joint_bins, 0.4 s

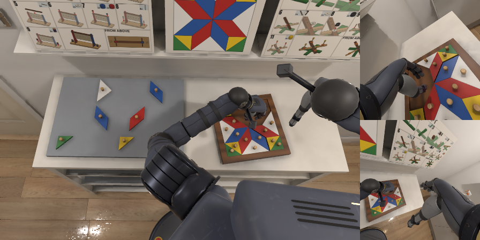R joints 116 6 -84 104 -99 98 -83, 432 86 465, 0 0 -100, 100 0 0, 96, tips 15 -12 123, 21 106 124, 4 106 125, -13 107 122, -28 104 102. L joints 16 25 -18 99 36 -69 -12, 539 193 79, 0 0 -100, -85 53 0, 22, tips 15 -28 124, 23 -65 125, 6 -66 125, -10 -40 66, -21 -39 59. Torso joints 833. Base. Camera -24 141 1057, 33 25 -91, 65 -76 3

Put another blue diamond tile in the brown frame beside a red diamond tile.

128 128 128 128 128 128 128 255 128 128 128 128 128 128 128 128 128 128 128 128 128 128 128 78 164 164 164 154 138 125 61 128 128 128 128 128 128 128 128 128 128 128 128 128 128 128 128 128 128 128
